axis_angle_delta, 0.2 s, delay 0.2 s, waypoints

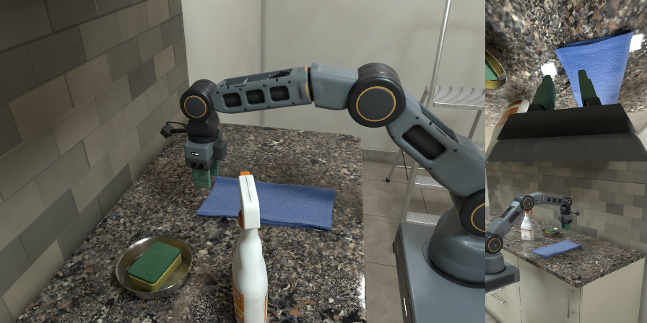R 639 6 112, 1 0 -100, -6 -100 0, 40. Camera 371 699 602, 22 -83 -52, -97 -24 -2

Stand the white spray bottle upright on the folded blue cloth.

position: -4.1 6.2 8.3; rotation: 0.01 0.02 -1.00 20.4; gripper: 5.4
